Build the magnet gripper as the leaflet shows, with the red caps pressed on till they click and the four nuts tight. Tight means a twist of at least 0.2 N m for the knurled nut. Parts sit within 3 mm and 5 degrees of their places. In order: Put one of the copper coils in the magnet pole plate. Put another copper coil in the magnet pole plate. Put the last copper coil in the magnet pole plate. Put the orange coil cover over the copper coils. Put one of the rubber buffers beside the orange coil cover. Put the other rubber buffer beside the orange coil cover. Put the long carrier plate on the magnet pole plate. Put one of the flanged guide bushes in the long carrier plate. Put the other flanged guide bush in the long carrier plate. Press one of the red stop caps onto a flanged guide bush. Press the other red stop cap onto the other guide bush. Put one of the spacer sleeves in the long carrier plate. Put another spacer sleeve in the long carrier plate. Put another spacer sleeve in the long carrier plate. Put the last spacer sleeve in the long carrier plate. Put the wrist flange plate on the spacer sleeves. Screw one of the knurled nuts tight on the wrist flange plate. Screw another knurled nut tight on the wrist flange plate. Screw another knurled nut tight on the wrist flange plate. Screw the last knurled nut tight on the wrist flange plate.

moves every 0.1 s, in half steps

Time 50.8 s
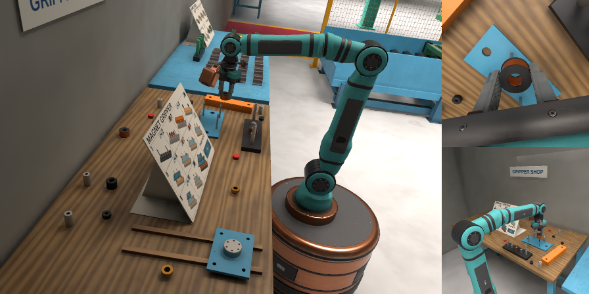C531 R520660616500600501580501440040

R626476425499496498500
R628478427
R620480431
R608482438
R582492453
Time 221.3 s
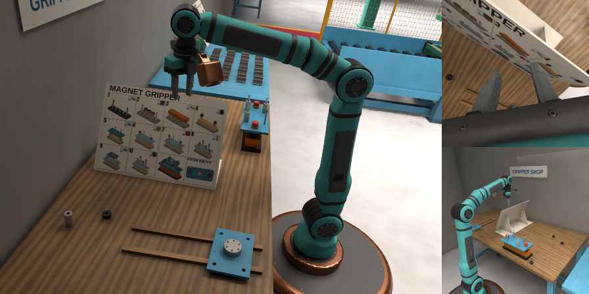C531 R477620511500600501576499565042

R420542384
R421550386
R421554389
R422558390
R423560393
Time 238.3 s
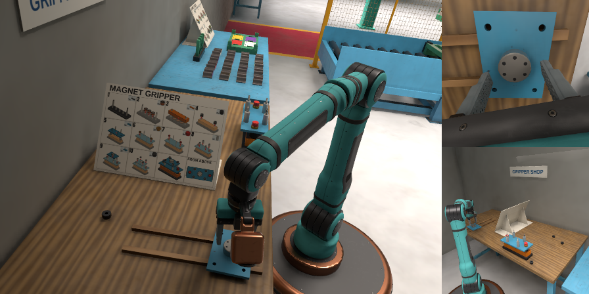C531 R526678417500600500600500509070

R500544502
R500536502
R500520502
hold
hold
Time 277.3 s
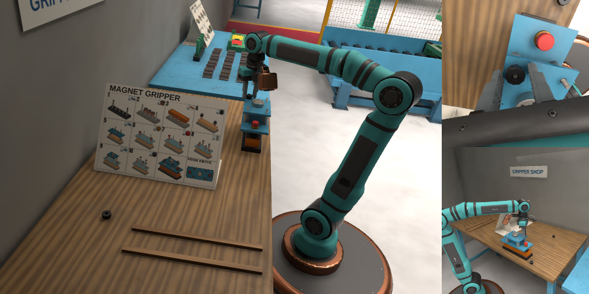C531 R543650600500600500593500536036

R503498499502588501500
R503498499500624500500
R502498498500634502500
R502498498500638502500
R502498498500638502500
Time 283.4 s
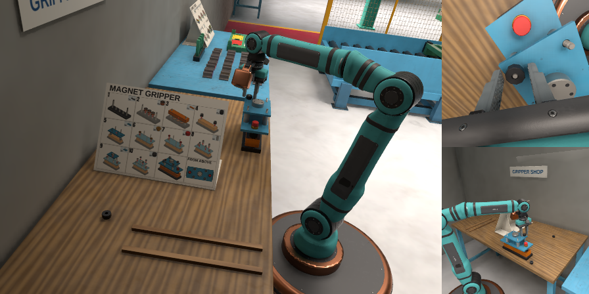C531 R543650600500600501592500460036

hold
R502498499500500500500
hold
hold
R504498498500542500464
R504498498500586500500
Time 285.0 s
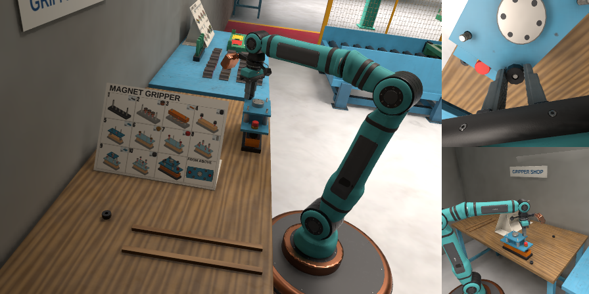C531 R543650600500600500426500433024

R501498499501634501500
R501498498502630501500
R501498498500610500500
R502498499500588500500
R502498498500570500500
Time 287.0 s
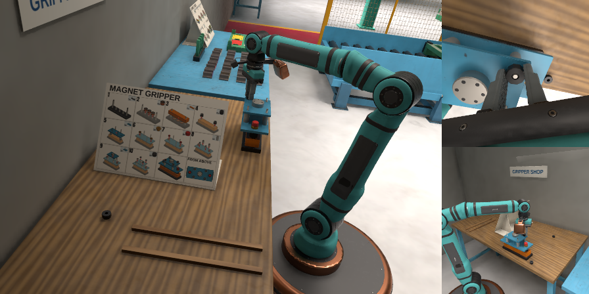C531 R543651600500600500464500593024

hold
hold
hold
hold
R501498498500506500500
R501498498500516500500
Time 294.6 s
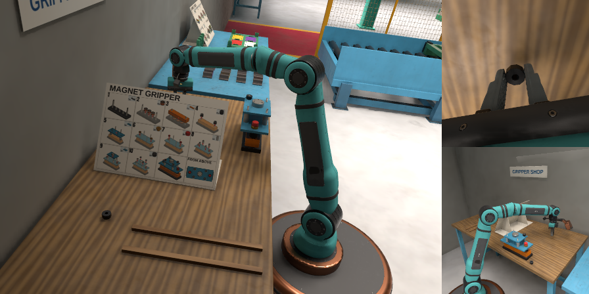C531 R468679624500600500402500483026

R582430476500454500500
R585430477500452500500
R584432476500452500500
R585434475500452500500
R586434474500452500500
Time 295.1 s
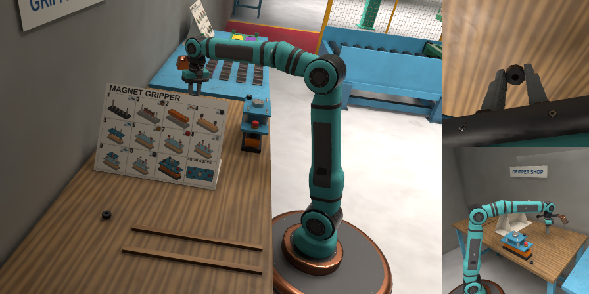C531 R485666620500600500413500450026

R585434475500452500500
R586438475500452500500
R586440476500452500500
R589444475500450500500
R588444474500450500500
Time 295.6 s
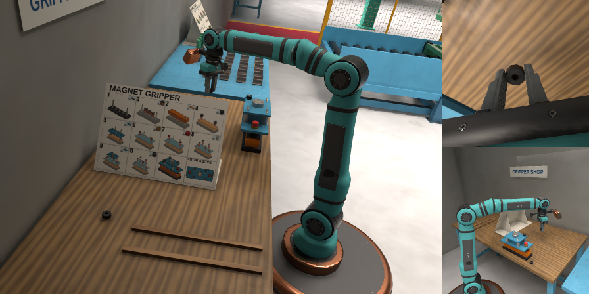C531 R502654615499600500436500424026

R590448474500452500500
R591450474500452500500
R593458473500452500500
R597460471499452498500
R599464471501452497500
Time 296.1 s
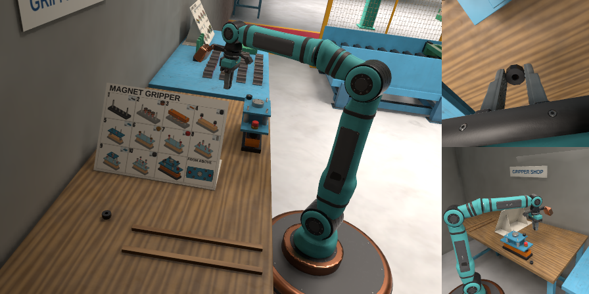C531 R521645610499600500466500406026

R600466470501452497500
R599470469500452500500
R599472469500452500500
R600472470500452500500
R601472469500452500500
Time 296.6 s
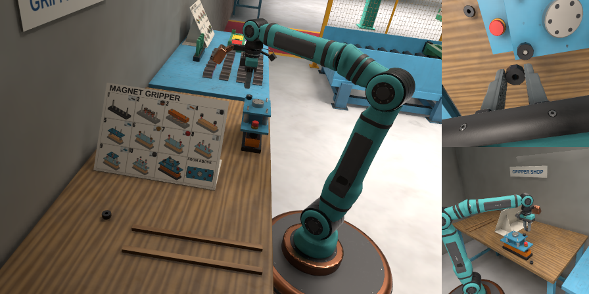C531 R541640604500600500500500400026

R603470468500452500500
R599472469500452498500
R591476471500456498500
R577484477500464498500
R553500484500476500500
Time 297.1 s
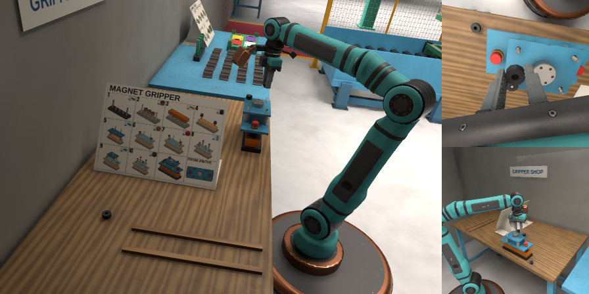C531 R559635598500600500530500405026

R532514491500486500500
hold
R507510498
hold
hold
hold
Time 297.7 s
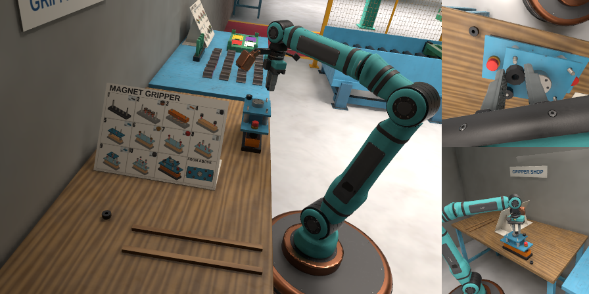C531 R562638598500600500534500406026

hold
hold
hold
R502500501
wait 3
R500520500
R498542499
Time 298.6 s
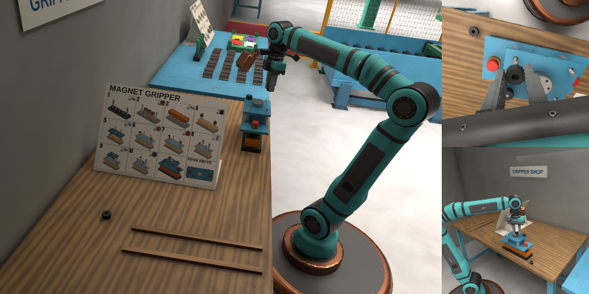C531 R562639598500600500534500406026

R498554499
R498550499
R501540498
R503532499
R503520499
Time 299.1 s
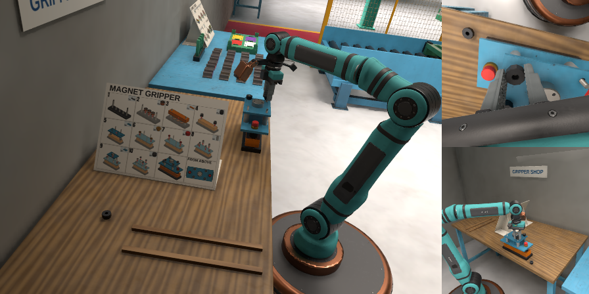C531 R561649598500600500534500406026

hold
hold
hold
R503500499500544500500
R503500499500590500500
R503500499500626500500
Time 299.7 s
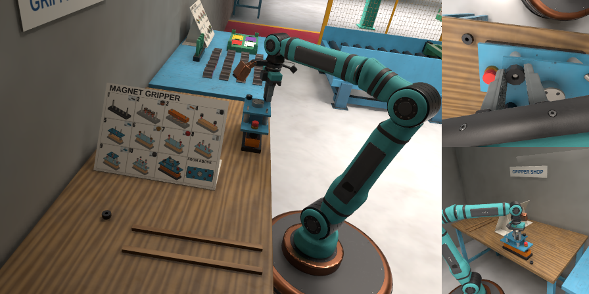C531 R561650598500600500516500401026

R502500500500638500500
R502500500500640500500
R502500500500642500500
R502500499500642500500
R502500499500642500500
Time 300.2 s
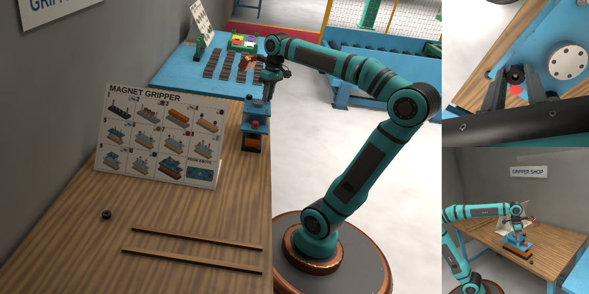C531 R561650598500600500426500433026

R501500499500640500500
R501500498500640500500
R500500500500642500500
R502500500500642500500
R502500500500642500500
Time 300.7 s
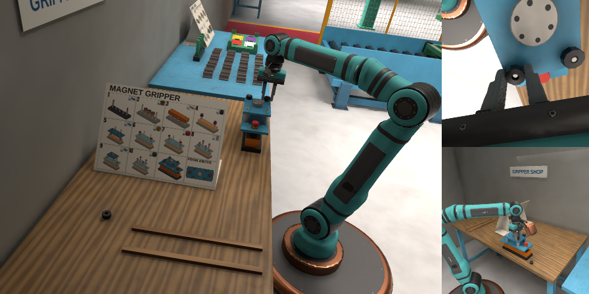C531 R561650598500600500404500527026

R502500499501642502500
R502500499500642500500
R502500499500640500500
R501500498499640502500
R501500498499640502500
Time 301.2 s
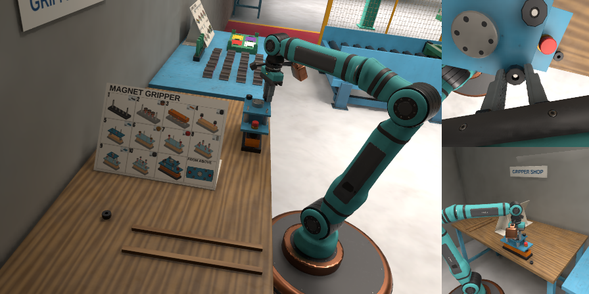C531 R561650598500600500471500596026

R502500501499642502500
R502500500500634500500
R502500500500598500500
hold
hold
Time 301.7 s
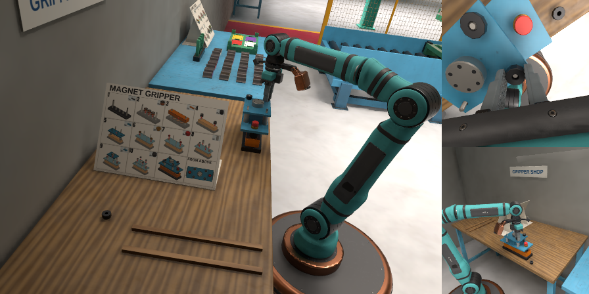C531 R561650598500600500550500586026

hold
hold
hold
R502500499500454500514
R502500499500408500510
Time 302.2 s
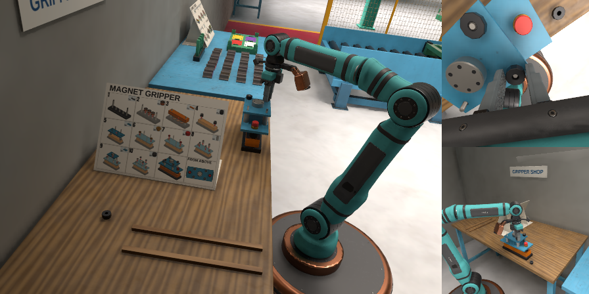C531 R561650598500600500543500590039

R502500499500370500500
R502498499500358500500
R502496500500356500500
R502496500500356500500
R502496499502356500500
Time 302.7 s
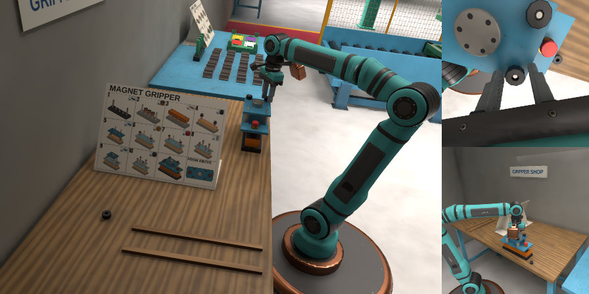C531 R561650598500600499447501585036

R503498499502356501500
R503498500502356501500
R503498500500356500500
R502498499500356500500
R502498499501356502500
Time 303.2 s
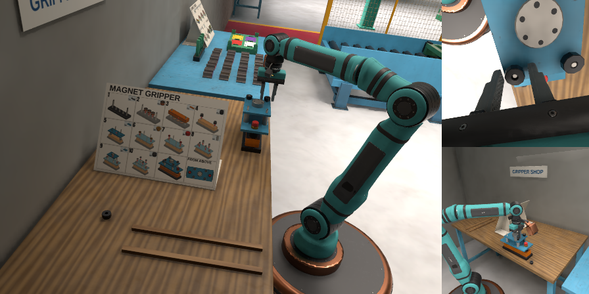C531 R561650598501600500400501498036

R502496500500356502500
R502496500500356502500
R503496499500356500500
R503498499502356501500
R503498500501356501500
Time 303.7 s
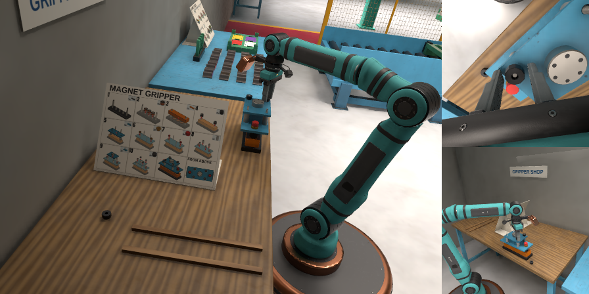C531 R561650598500600500450501413036

R503498500498356501500
R502498499498356501500
R502498500498356500500
R502498500500356500500
R502498498500356500500
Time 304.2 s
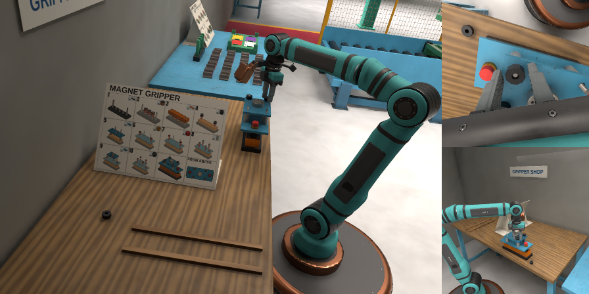C531 R561650598500600500549500413036

R503498499500356500500
R503496500500356500500
R503496500500356500500
R502496499500356500500
R502498499499356498500
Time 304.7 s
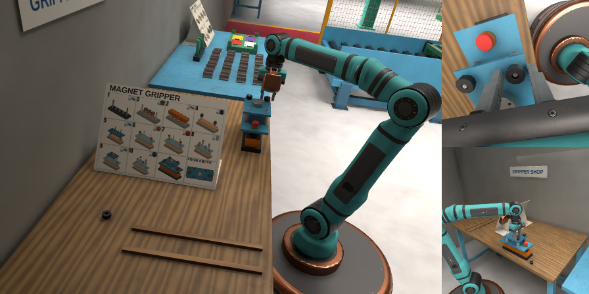C531 R561650598499600500600501497036

R502498500500364498500
R502498500500402498500
hold
R503498499500482500500
hold
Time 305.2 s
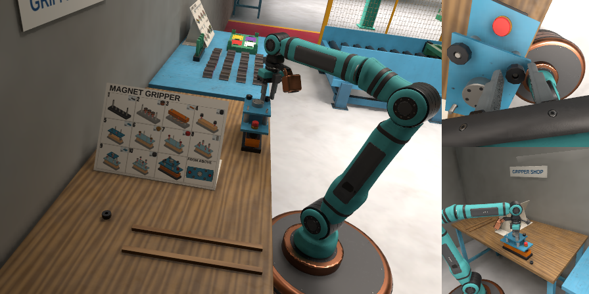C531 R561649598500600500587500548036

hold
hold
R502498501500546500464
R502498501500592500500
R502498501500630500500
R502498501500640500500
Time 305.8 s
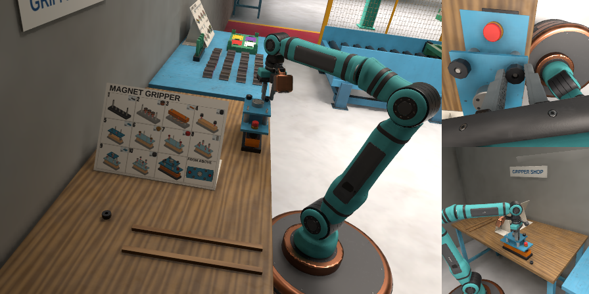C531 R561650598500600500599500511026

R502498500500644500500
R502498500500644502500
R502500499501644502500
R502500499501644502500
R502498499500644500500
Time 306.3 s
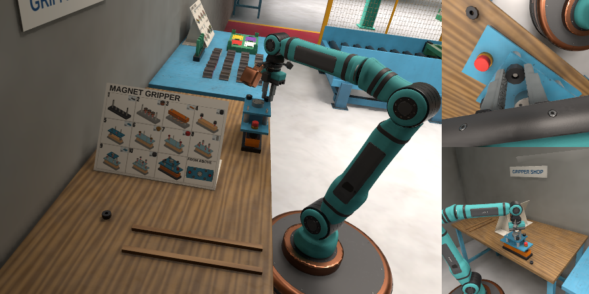C531 R561650598500600500561500421026

R503498500500644500500
R503498499500644500500
R502500499500644502500
R502498500500644502500
R502498500500644500500
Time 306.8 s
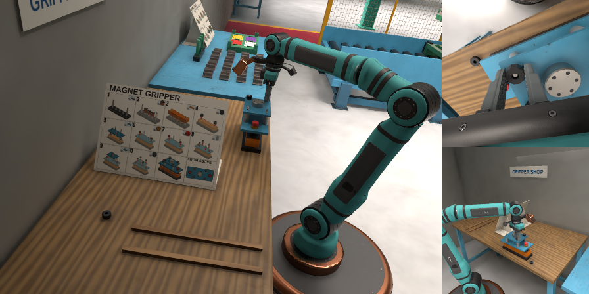C531 R561650598500600500464500407026

R502498499500644500500
R502498499500644500500
R501498499500644500500
R501498498500644500500
R503498499500644500500
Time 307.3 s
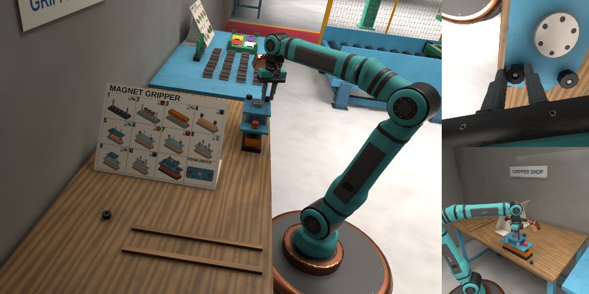C531 R561650598500600500402500483026

R502500498500644500500
R502500500500644500500
R502498500500644500500
R502498499500644500500
R502498499500644500500
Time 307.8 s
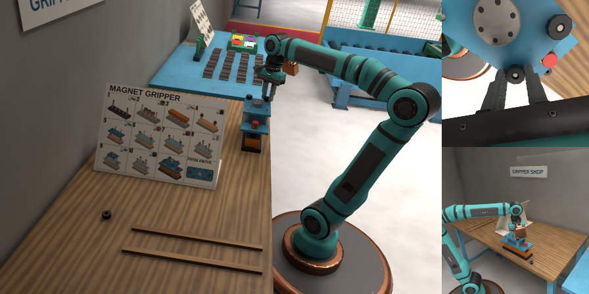C531 R561650598500600500434500575026

R501500498500644500500
R501500498500644500500
R500500500500644500500
R502500500500636500500
R502500500500598502500
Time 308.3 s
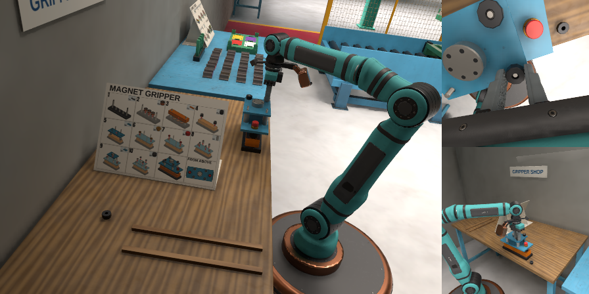C531 R561650598500600500530500595026

R502500499501554502500
hold
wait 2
R502498499500500500500
hold
hold
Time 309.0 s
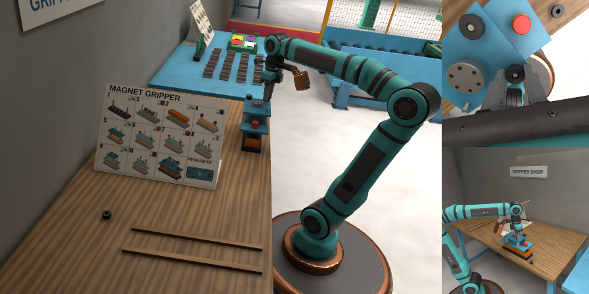C531 R561650598500600500552500586026

R502498499500454500514
R502498499500408500510
R502498499500370500500
R502498499500358500500
R502498500500356500500
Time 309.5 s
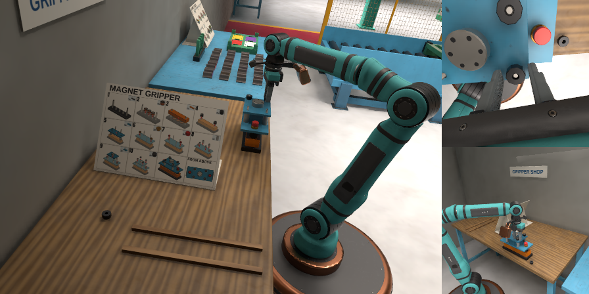C531 R561650598500600500485500599036

R502498500500356500500
R502498501502356501500
R503498499502354501500
R503498500502354501500
R502498499501354502500
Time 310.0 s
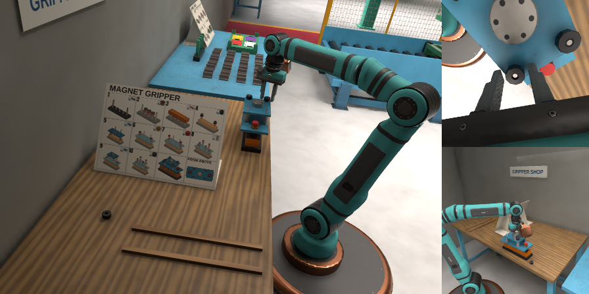C531 R561650598500600500407500537036

R502498499501356502500
R502498499500356500500
R504498500500356500500
R502498500500356500500
R503498499499354502500
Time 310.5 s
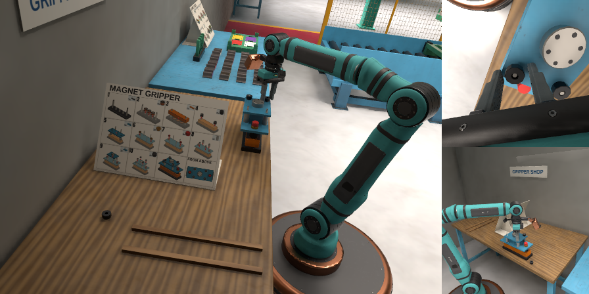C531 R561650598501600500421500439036

R503498499499354502500
R503498500499354501500
R503498501500356500500
R502498499501356502500
R502498500500356502500
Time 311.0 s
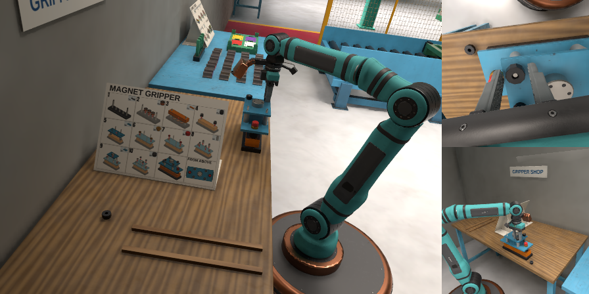C531 R561650598500600500512500401036

R502498500500356500500
R502498500500356500500
R503500499500356500500
R503498500498354499500
R501498499499354499500
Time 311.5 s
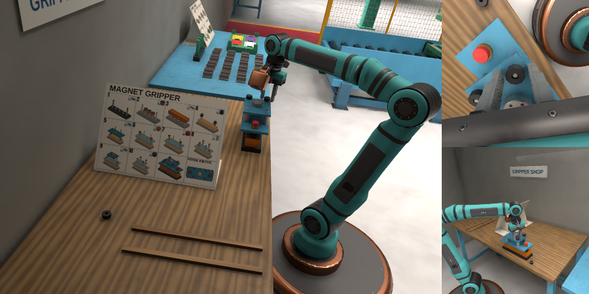C531 R561650598499600500591501460036

R502498499499354498500
R502498499500356500500
R502498500500364500500
R502498500500402500500
R502498501501446498500
